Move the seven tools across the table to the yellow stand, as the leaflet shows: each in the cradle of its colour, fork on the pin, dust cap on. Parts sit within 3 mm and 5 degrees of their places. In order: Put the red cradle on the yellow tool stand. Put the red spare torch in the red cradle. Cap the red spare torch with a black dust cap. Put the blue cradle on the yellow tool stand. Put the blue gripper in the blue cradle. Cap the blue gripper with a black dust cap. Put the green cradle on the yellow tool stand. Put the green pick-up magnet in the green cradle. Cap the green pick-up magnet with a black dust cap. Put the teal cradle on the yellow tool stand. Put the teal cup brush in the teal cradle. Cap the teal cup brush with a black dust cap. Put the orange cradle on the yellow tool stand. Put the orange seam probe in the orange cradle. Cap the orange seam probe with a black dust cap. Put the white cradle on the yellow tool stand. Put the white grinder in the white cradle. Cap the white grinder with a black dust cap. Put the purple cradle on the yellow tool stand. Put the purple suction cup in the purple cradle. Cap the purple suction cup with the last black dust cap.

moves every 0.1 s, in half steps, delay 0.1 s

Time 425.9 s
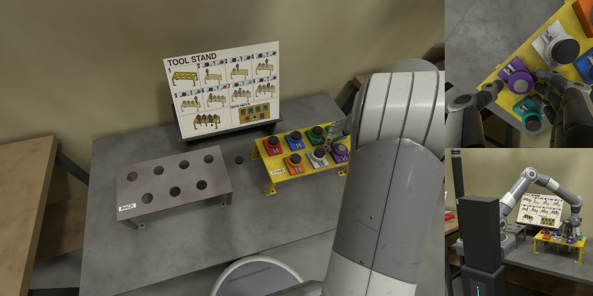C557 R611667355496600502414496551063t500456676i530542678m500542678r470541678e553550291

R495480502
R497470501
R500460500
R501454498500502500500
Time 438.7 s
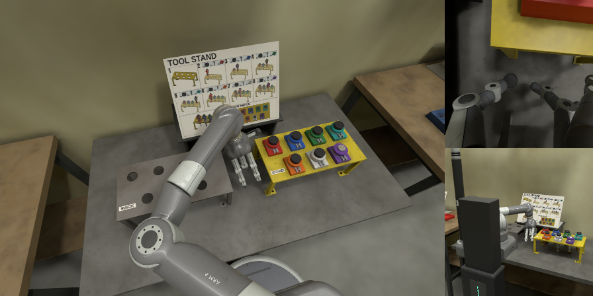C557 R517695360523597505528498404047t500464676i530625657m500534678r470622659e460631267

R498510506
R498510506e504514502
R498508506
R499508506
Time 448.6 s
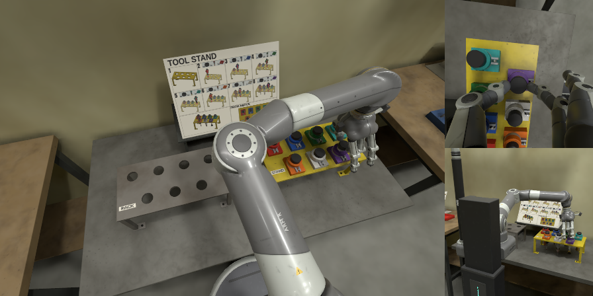C557 R609658354524597504528497404032t500471675i530595676m500526677r470596676e504593305

R500504500
hold
hold
hold
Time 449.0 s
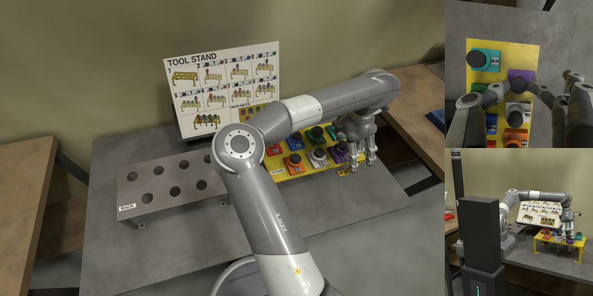C557 R608658354524597505528498404032t500471675i530595676m500526677r470596676e504593305

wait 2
R501500498
R501502498
R500504500
R500506500
R500506500
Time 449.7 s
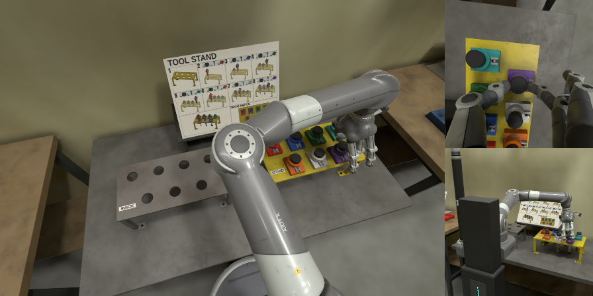C557 R609659354524597505528498404032t500471675i530595676m500526677r470596676e504593305

R500504500
R500504500
R500506500
R498508499
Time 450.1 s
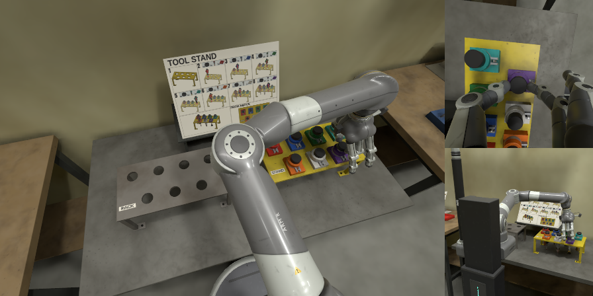C557 R609660354524597505528498404032t500471675i530595676m500526677r470596676e504594305

R498508499
R500508500
R500506500
R500506500
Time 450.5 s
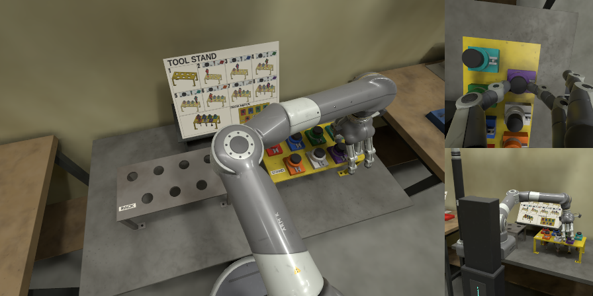C557 R609661354524597505528498404032t500471675i530595676m500526677r470596676e504595305

R499506502
R499506502
R500500500
hold
hold
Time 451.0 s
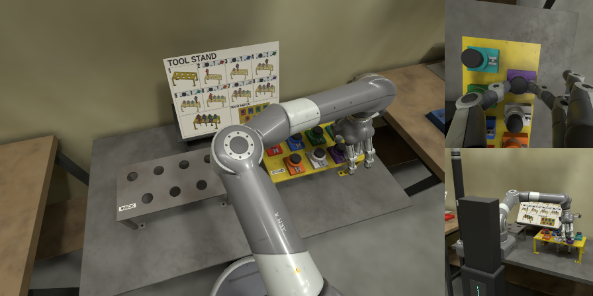C557 R609662354524597505528498404032t500471675i530595676m500526677r470596676e503595305

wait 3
R499502502t500504500m500494499
Rt500501500m500499500
Rt500498500m500501500
Rt500497500m500502500
Rt500496500m500503500
R500500500t500493500i500507497m500506500r500507497
Ri500517491m500507500r500516491
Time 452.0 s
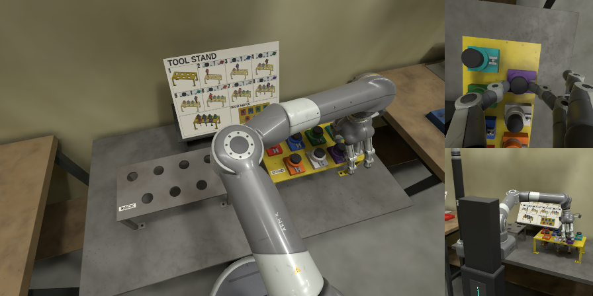C557 R608662354524597505528498404036t500469675i530595676m500529677r470596676e504595305

Rt500495501i500518489r500517490
Rt500497501i500514491m500503501r500516489
Ri500511492r500514490
Ri500511491r500511492
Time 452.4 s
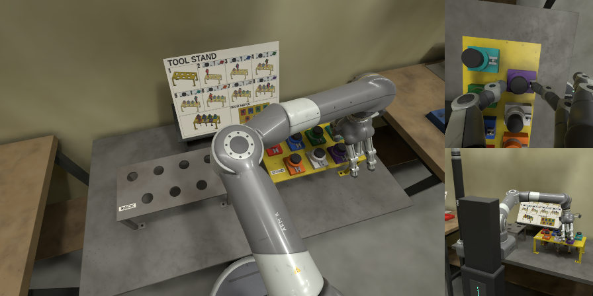C557 R608662354524597505528498404050t500463676i530613667m500536677r470613666e503595305

Rt500499500i500508493r500507494
Rr500503497
Ri500505496
Rr500505496
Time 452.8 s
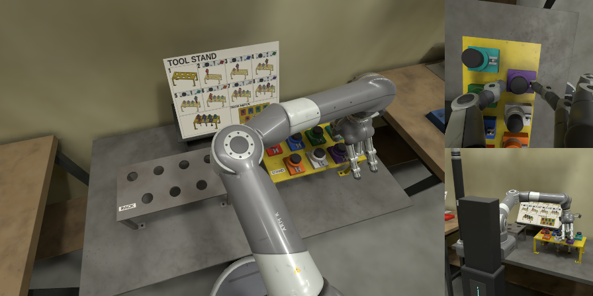C557 R608662354524597505528498404051t500462676i530620661m500536678r470621660e504595305

R500494500t500493500m500507500r500505496
R500482500t500484500m500516500
R500466500t500477500m500523500
R498452499t500473500m500527500
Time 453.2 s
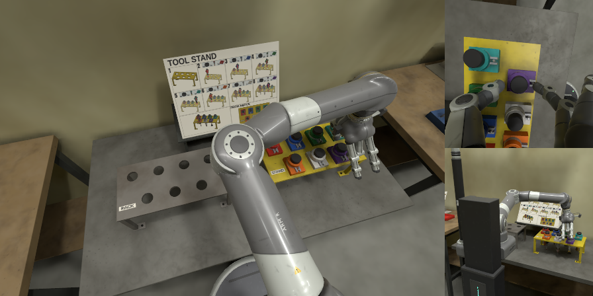C557 R608660354524597505528498404062t500456676i530625657m500542678r470624658e504594305

R496442498499500502500t500471500m500528500
R491442501498498504500t500470499m500527499
R484444502499498506500t500479499m500519499
R477444503499500508500
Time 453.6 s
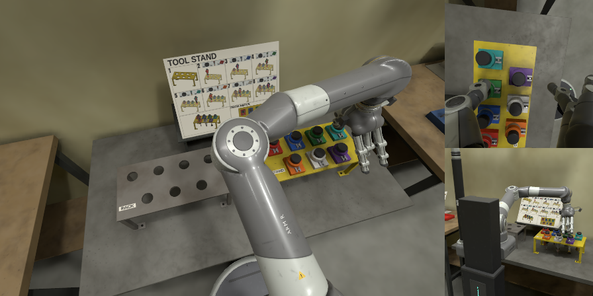C557 R607648354523597505529498404127t500425677i530625657m500575679r470625657e505586303

R474444504498500510500
R473448506498500510500t500498500e511466490
R476452505499500508500
R479456504499500508500
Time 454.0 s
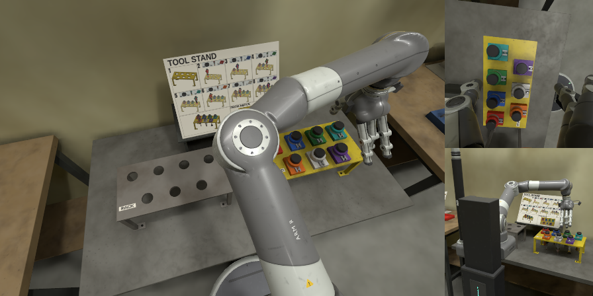C557 R602636355517598504529499404149t500413676i530625657m500585678r470625657e506577299

R483462504
R490472502498500504500
R493484501498500504500
hold
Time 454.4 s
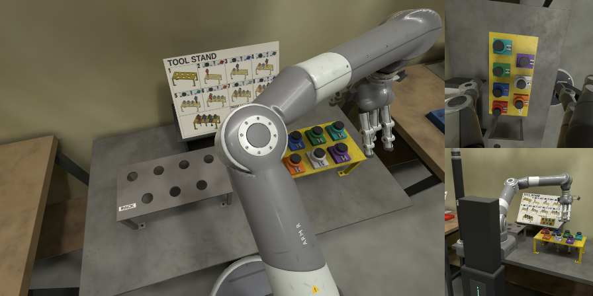C557 R598627355513599503529499404150t500412676i530625657m500586678r470625657e508571297

hold
R500500500
hold
hold
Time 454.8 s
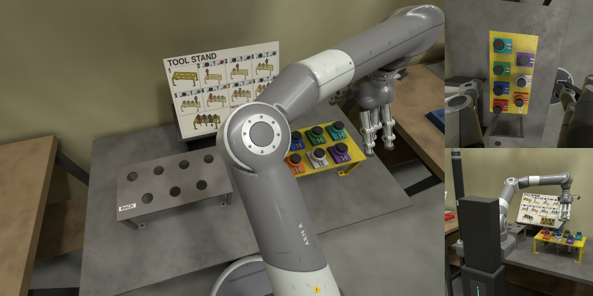C557 R597627355512599503529499404150t500412676i530625657m500586678r470625657e508570297

hold
hold
hold
hold
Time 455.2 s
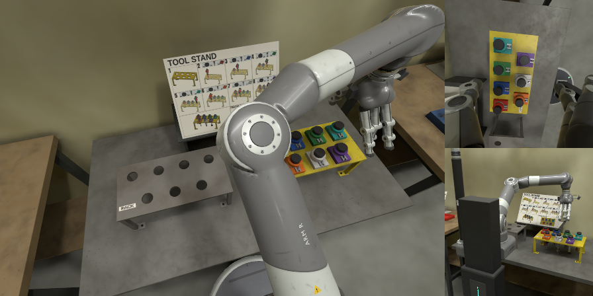C557 R597626355512599503529499404150t500412676i530625657m500586678r470625657e508570297

hold
hold
hold
hold
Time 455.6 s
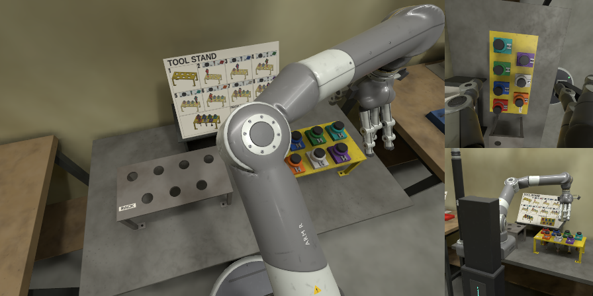C557 R597626355512599503529499404150t500412676i530625657m500586678r470625657e508570297

done
